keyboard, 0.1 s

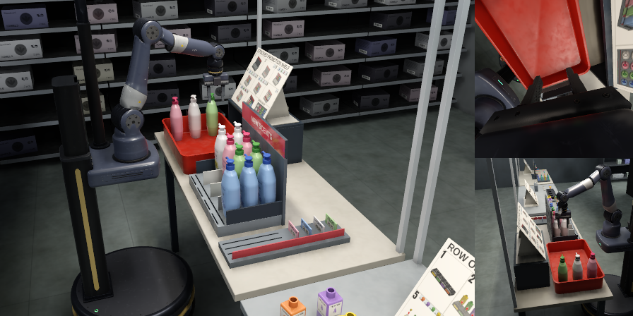R -104 718 2162, 0 100 0, 97 0 23, 50. Base. Camera 1799, 0 43 90, 100 1 0

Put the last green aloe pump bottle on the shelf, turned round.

> a3 f1 w25
